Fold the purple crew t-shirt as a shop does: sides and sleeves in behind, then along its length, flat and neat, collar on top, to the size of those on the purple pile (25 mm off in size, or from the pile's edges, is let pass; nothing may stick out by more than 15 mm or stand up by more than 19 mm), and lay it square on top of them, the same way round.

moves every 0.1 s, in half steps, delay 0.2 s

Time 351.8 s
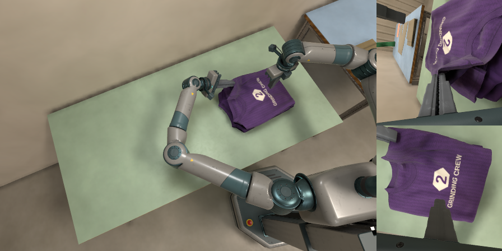C571 R591751387499600499589501546000e674700382 L548766401582549530470581449002e478733297

L518466484498508507500
L523458481497510508500
L529454475498512510500
L532452473498514510500
L538454470498516510500
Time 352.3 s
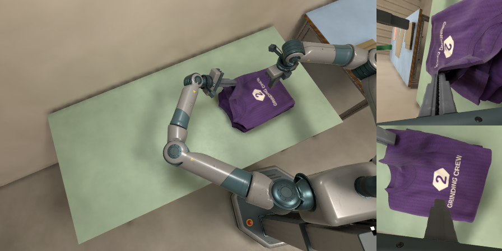C571 R591751387499600499589501546000e674700382 L550763400581552527466579449002e478730298

L539456469498518510500
L544460468497518508500
L545462467498518507500
L545468467498516507500
L542470466500514506500
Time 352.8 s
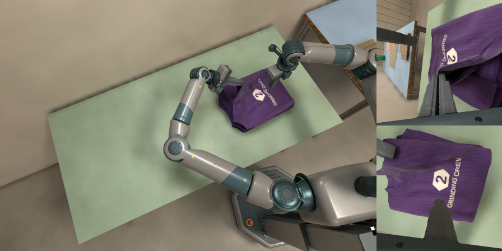C571 R591751387499600499589501546000e674700382 L557754394580558517455576452002e479725301

L539476469500512506500
L533482474498510504500e506482513
L524488482500508503500e507490515
L515492490e504492507
hold
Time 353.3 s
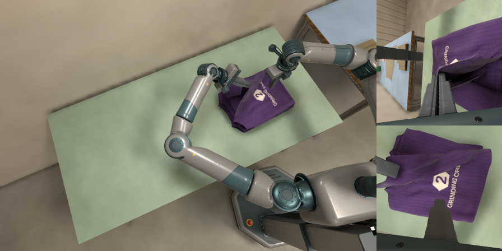C571 R591751387499600499589501546000e674700382 L564749389579561509449573456002e480722304

hold
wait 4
R505496496 L505498496
R521490485e518480500 L515496493501502502500
R540480473e538462499 L528492484500504503500
R558472461e557454499 L546488477500506503500
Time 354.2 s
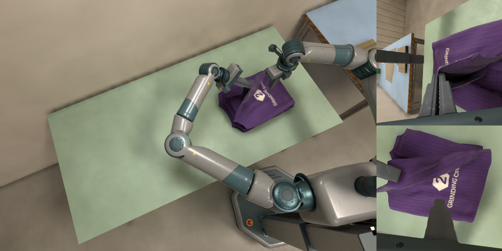C571 R591751387499600499589501546000e674700382 L565749388579561508448573457002e481721304

R572466452e568464500 L559484468498506504500
R578464447500500500500 L567482464500508503500
R579462448 L568482463501508504500
R575464449 L561484467500508503500
R569468454 L552486472500506503500
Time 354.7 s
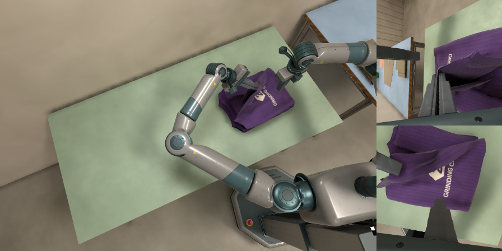C571 R599747382499600500589501546000e685693382 L572747385578562506445572458002e481720306

R548478467 L536490480
R528488481
hold
R505498496
R503498497
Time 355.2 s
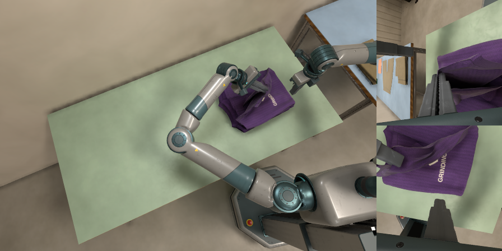C571 R612741373499600500589501546000e695690381 L582745379577564503442571460002e483718309

hold
hold
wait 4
R519494494 L510492499
R538492492 L521484500500500503500
R556488489 L533476501
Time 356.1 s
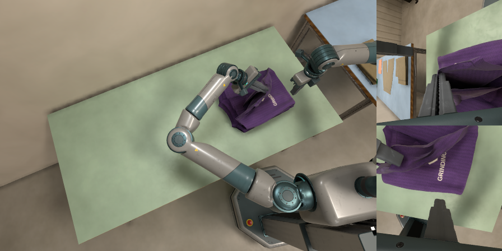C571 R612741373499600500589501546000e695690381 L582745379577564503442571460002e483718309

R566486488 L544472499
R571484487 L551476498501500504500
R571484487e568482487 L554484496
R569484486e570468480 L554490493
R569486486e571470479 L555494490500500503500
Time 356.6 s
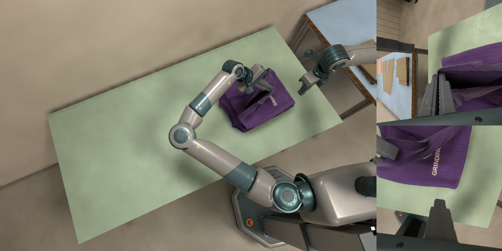C571 R621739371499600500589501546000e704690380 L588741379576565503441571460002e485716312

R566486485e567480480 L549496487
R562488487 L542498488
R545490491 L529498491
hold
hold
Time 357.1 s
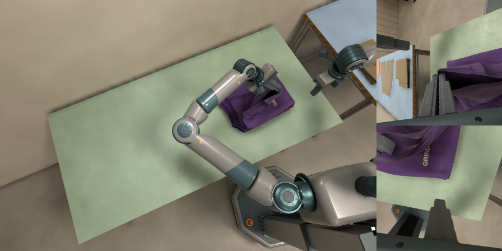C571 R634737369499600500589501546000e717685377 L597740378575566503440569460002e489714317

hold
hold
hold
hold
hold
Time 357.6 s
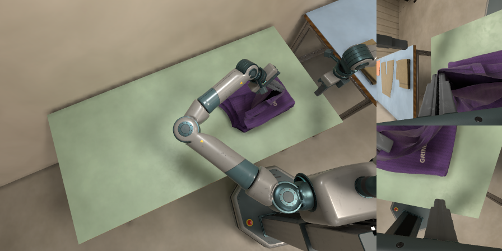C571 R637736369499600500589501546000e720685376 L599740378575566503440569460002e489713318

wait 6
L497510497
L493524498502498499500
L489538499500498497500e487526485
L482546500500496494500e486530480
L477546501499496493500e482530476
Re498506501 L471546503501494492500e482536473
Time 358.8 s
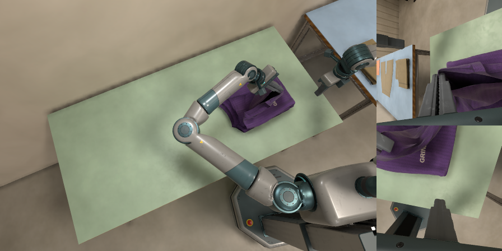C571 R637736369499600500589501546000e720685376 L598743378575566503441570460002e488715317

L465540509501494492500
L455536512502492493500
L445530518502492493500
R502500499 L436526523501490492500
R491502508 L428522530501490492500
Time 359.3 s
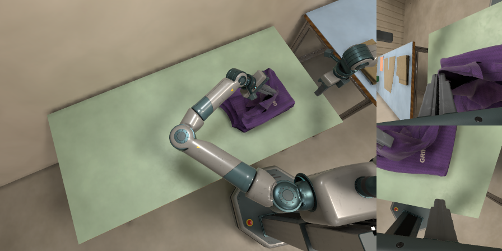C571 R637736369499600500589501546000e720685376 L592752379579562506446573458002e484721311

R479504518 L425522532501490492500
R465508530 L423524536502490490500
R454510539 L425526535502490490500
R446512548 L428530535502488490500
R439514552 L434532533502488490500e493524480
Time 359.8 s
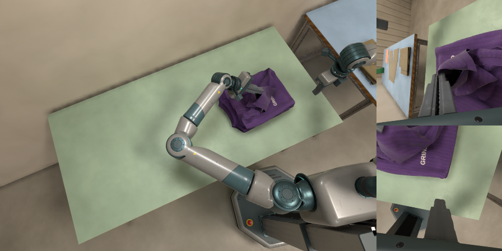C571 R634737371499600500589501546000e717686377 L579757385581557512453576455002e481727304

R436514557 L438534532502490490500e494524481
R432516558 L441534529502490490500e498526488
R432516558 L447536527502490490500e499528490
R434516559 L452534527502490490500
R439514555 L457532526502492490500
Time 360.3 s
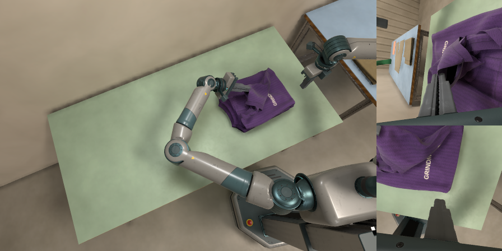C571 R622740381500600499589501546000e706688380 L565763391584551518462580454002e479732299

R443512551 L461530522503492492500
R450510543 L467530520502494493500
R457508536 L473526518503494495500
R473506523 L481516511502496496500
hold
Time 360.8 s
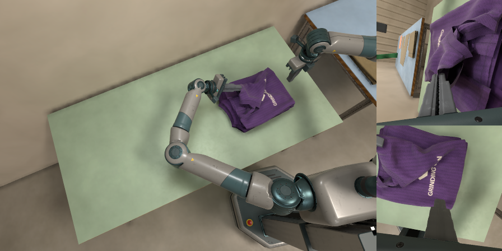C571 R610743392500600499589501546000e693690381 L556770396586545523469583453002e479737298

R498500504
L502500499
hold
R502498499
hold
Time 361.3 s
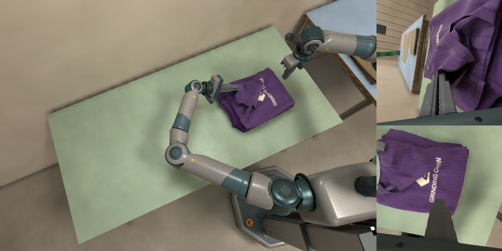C571 R606744395499600500589501546000e689691381 L554772398587544525472584453002e479739297

hold
hold
L494498502500498497500
L482502507
L471508512500496494500
L463512516502494493500
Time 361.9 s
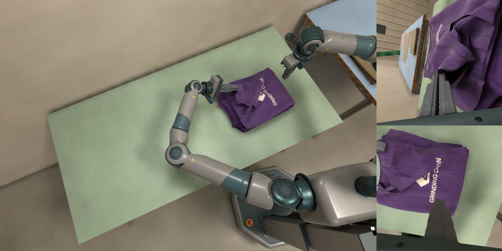C571 R606744395499600500589501546000e689691381 L553773398587543525472584453002e480739297

L459516519503494492500
L456520522503492492500
L457526524502494493500
L460528524502494493500
L464530523500494494500
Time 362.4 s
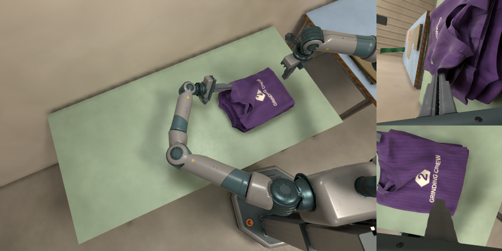C571 R606744395499600500589501546000e689691381 L545776402588539529478585453002e480742298

L470532523499494493500
L476532518498494494500
L482530516498494494500
L489518509
L495508504499498498500
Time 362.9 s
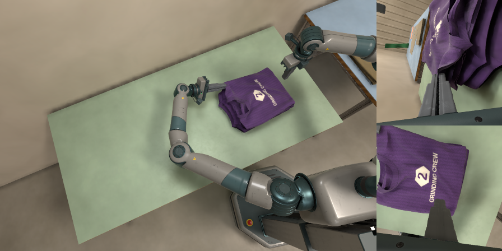C571 R606744395499600500589501546000e689691381 L539782406588535532483586452002e483747300

hold
hold
L502498499
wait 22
R512496490 L510486494500500503500e498490507
R523494483 L521476490498502504500e494478502
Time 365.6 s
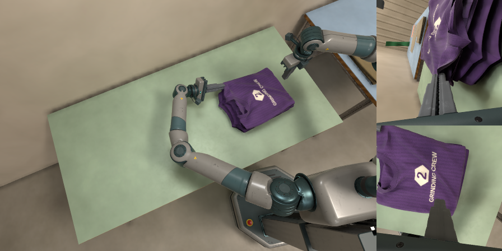C571 R606744395499600500589501546000e689691381 L537784407588534532485586451002e484749301

R535492473 L530464485497502508500
R544490468e540492498 L536458480495504510500
R550488463 L541452478493504511500
R554488459 L545450475493506511500
R557486456 L548444473493506511500
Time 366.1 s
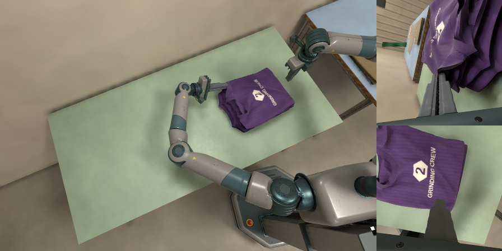C571 R611743392499600500589501546000e694691381 L541780406587538531481584450002e482744300

R562486452 L553442470492508512500
R563484451 L556438468492508512500
R567484449 L558434464490508513500
R567486449 L558432461489510515500
R565486447 L562428458488510513500
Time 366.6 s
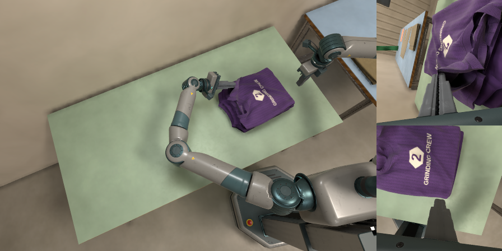C571 R620741384499600500589501546000e705689380 L550770401586545526474580447002e480737299

R562486450 L563428457488510513500
R560486454 L567430456488510513500
R556488458e548490485 L570436456486510512500e511450528
R551488462 L573442456486508512500
R544490465 L579450457485504510500
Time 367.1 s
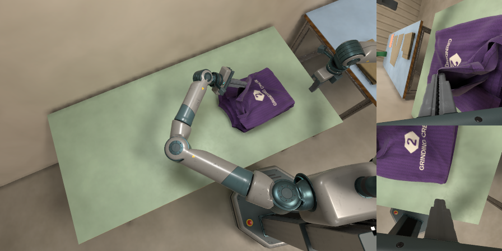C571 R633738374499600500589501546000e716687378 L563756393582555516462573443002e480728302

R539492469 L581456457485502510500
R527494479 L586464459484500509500
L587466463484498509500
R508496494 L583470468485496507500
L581472475485496505500
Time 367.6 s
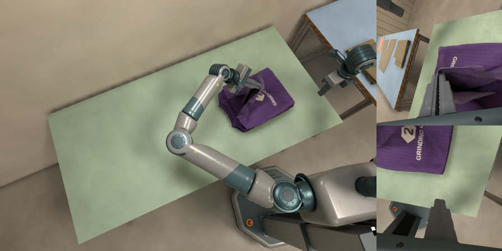C571 R641736369499600500589501546000e724686375 L578747385578562508456564436002e482719307

L578472481485496505500e528466542
L575474486487494503500
L570476490488494505500
L564480492490494503500
L560482496488494502500
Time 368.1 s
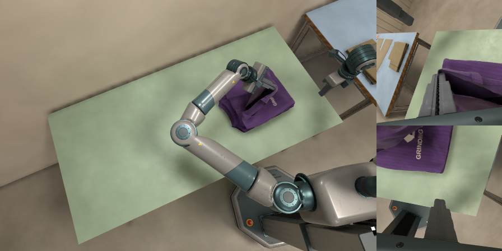C571 R641736368499600500589501546000e725686375 L593743381576565504456555429002e487713314

L551484498490494501500
L536488499
L520492499
hold
hold
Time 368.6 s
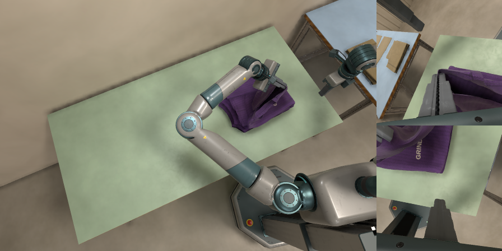C571 R641736368499600500589501546000e724686375 L603740381575566503458550424002e492709321

hold
hold
hold
hold
hold
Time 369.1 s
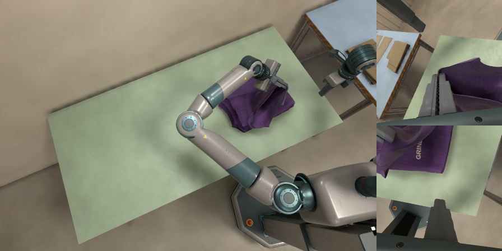C571 R641736368499600500589501546000e724686375 L603739381575566503458550424002e492708321

hold
hold
hold
hold
hold
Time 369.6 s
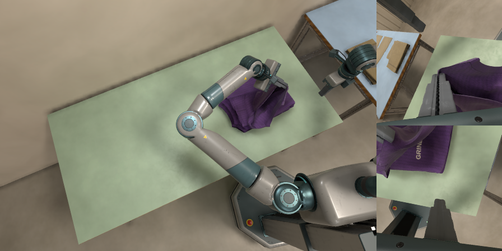C571 R641736368499600500589501546000e725686375 L603739381575566503458550424002e492708321

hold
hold
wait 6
L497510497496496501500
L490522495492492499500
L483534496487488498500
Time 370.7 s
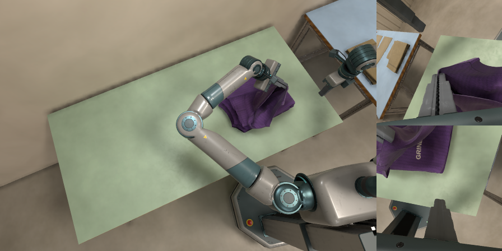C571 R641736368499600500589501546000e725686375 L603739381575566503458550424002e492708321

L476540497485484495500
L471542496482482494500
L465540499479480494500
L457534499479478494500e478520471
R500500497 L450528503478476493500e475518464
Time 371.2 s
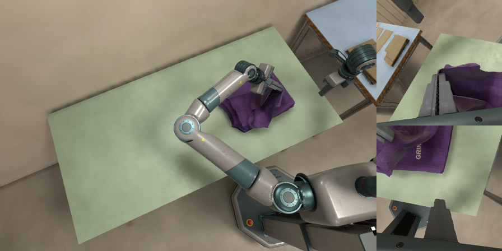C571 R641736368499600500589501546000e725686375 L599746381576565504467544417002e490712318

R492502499 L438522508478474493500e472512458
R483504501 L431520512477472491500
R470504505 L423516518475470490500
R461506507 L419514522475470490500
R454510508 L420516523474470488500
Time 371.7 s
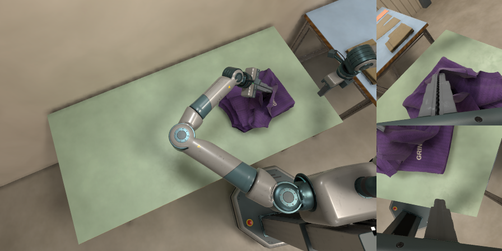C571 R640737369499600500589501546000e723686375 L588752382579561507483532407002e484715311

R451512510e452500515 L423520526474470488500
R447512511 L430524526474470488500
R442512512 L434528525476470487500
R441514511 L440534525476472487500
R439514512 L443536525477472485500
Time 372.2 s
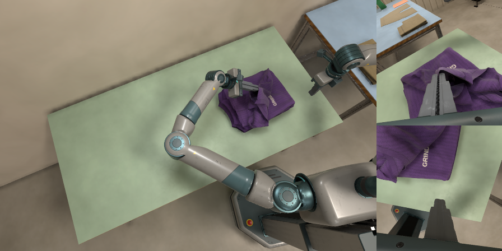C571 R630739371500600500589501546000e715686377 L573756387582556513505515401002e480719303

R442514512 L450538524478474487500
R445512513 L454538523480476486500
R448512510 L459536522481478487500
R452510509 L464534520481480487500
R460510508 L469532519485482489500
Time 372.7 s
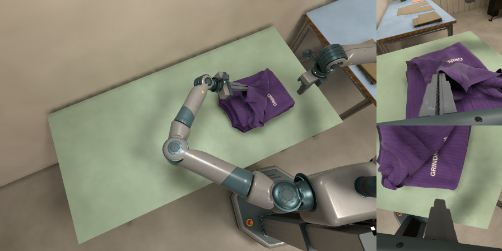C571 R619742373500600499589501546000e704687380 L562763392584551519522499403002e478723299

R467508507 L475528516487486490500
R479504503 L483518511492490494500
hold
R497498500 L498502501
hold
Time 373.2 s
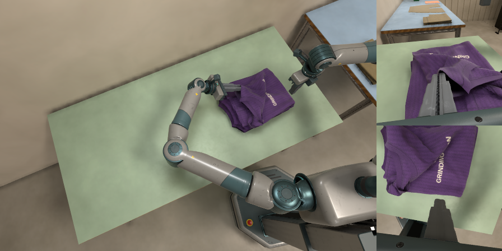C571 R612743375500600499589501546000e696689381 L557769396585547523531489406002e478728298

hold
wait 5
L497504503495496497500
L488510508489492493500
L480518514484488490500
L476522518480486488500
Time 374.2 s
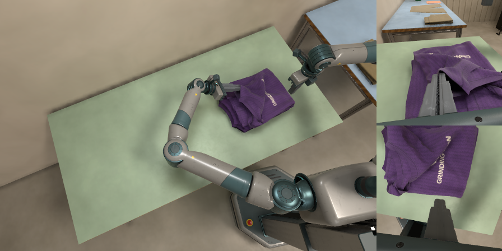C571 R611743375499600500589501546000e695689381 L556769396585547523532488406002e478728298

L473526521477482485500
L470530520473480484500
L468532522472478482500
L470532523470478481500e510518515
L470534523469478482500
